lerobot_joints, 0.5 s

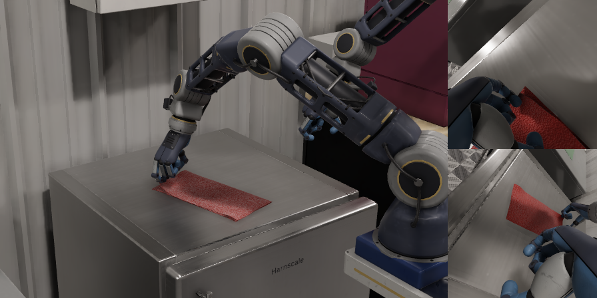R joints 9 14 32 125 24 26 -73, 558 47 129, 0 -21 -98, 30 93 -20, 26, tips 14 13 90, 13 65 91, 5 36 63, -8 34 55. L joints 31 53 30 80 128 -60 -58, 772 316 26, 14 -28 -95, 20 -93 31, 26, tips 13 -13 90, 13 -66 92, 6 -36 62, -9 -33 56. Torso joints 513. Camera -580 1171 745, 74 -55 -38, -59 -80 1
{"right_j1.pos": 8.8, "right_j2.pos": 14.3, "right_j3.pos": 31.7, "right_j4.pos": 125.3, "right_j5.pos": 24.2, "right_j6.pos": 25.7, "right_j7.pos": -72.8, "right_grip.pos": 32, "right_thumb_x.pos": 13.6, "right_thumb_y.pos": 12.7, "right_thumb_z.pos": 90.2, "right_index_x.pos": 13.2, "right_index_y.pos": 65.4, "right_index_z.pos": 91.2, "right_middle_x.pos": 4.8, "right_middle_y.pos": 36.5, "right_middle_z.pos": 62.6, "right_ring_x.pos": -8.2, "right_ring_y.pos": 33.5, "right_ring_z.pos": 55.3, "left_j1.pos": 31.2, "left_j2.pos": 53.0, "left_j3.pos": 30.1, "left_j4.pos": 79.7, "left_j5.pos": 128.2, "left_j6.pos": -59.7, "left_j7.pos": -57.9, "left_grip.pos": 32, "left_thumb_x.pos": 12.9, "left_thumb_y.pos": -12.8, "left_thumb_z.pos": 90.5, "left_index_x.pos": 13.2, "left_index_y.pos": -66.2, "left_index_z.pos": 91.8, "left_middle_x.pos": 5.7, "left_middle_y.pos": -36.5, "left_middle_z.pos": 62.2, "left_ring_x.pos": -8.6, "left_ring_y.pos": -33.5, "left_ring_z.pos": 55.6, "t1.pos": 512.5}

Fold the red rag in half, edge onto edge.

{"right_j1.pos": 33.6, "right_j2.pos": 5.9, "right_j3.pos": 32.9, "right_j4.pos": 135.5, "right_j5.pos": 58.6, "right_j6.pos": 31.6, "right_j7.pos": -106.5, "right_grip.pos": 33, "right_thumb_x.pos": 13.5, "right_thumb_y.pos": 12.5, "right_thumb_z.pos": 90.2, "right_index_x.pos": 12.8, "right_index_y.pos": 66.2, "right_index_z.pos": 91.1, "right_middle_x.pos": 4.8, "right_middle_y.pos": 36.3, "right_middle_z.pos": 62.5, "right_ring_x.pos": -8.2, "right_ring_y.pos": 33.7, "right_ring_z.pos": 55.0, "left_j1.pos": 31.1, "left_j2.pos": 55.2, "left_j3.pos": 29.5, "left_j4.pos": 78.4, "left_j5.pos": 127.4, "left_j6.pos": -58.7, "left_j7.pos": -57.9, "left_grip.pos": 33, "left_thumb_x.pos": 12.9, "left_thumb_y.pos": -12.9, "left_thumb_z.pos": 90.4, "left_index_x.pos": 13.2, "left_index_y.pos": -66.7, "left_index_z.pos": 91.7, "left_middle_x.pos": 5.7, "left_middle_y.pos": -36.9, "left_middle_z.pos": 61.8, "left_ring_x.pos": -8.6, "left_ring_y.pos": -34.0, "left_ring_z.pos": 55.5, "t1.pos": 512.8}
